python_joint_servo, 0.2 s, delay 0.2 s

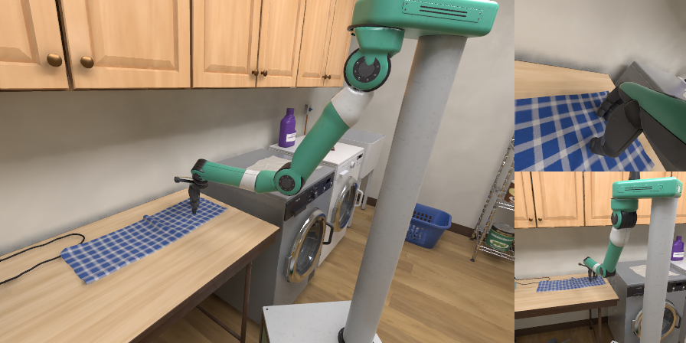R joints 31 20 69 -31 -67 62, 587 -408 761, 4 -1 -100, 7 -100 1, 50, tips 22 23 153, 30 93 155, 6 93 155. Camera 517 780 1393, -17 -92 -35, -99 15 8
arm.servo_j([0.546, 0.351, 1.206, -0.547, -1.174, 1.084])
arm.gripper.move(0.050)
arm.move_thumb(0.022, 0.023, 0.153)
arm.move_index(0.030, 0.093, 0.155)
arm.move_middle(0.006, 0.093, 0.155)

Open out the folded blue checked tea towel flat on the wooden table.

arm.servo_j([0.545, 0.349, 1.246, -0.540, -1.207, 1.064])
arm.gripper.move(0.034)
arm.move_thumb(0.022, 0.037, 0.151)
arm.move_index(0.030, 0.084, 0.153)
arm.move_middle(0.006, 0.088, 0.154)
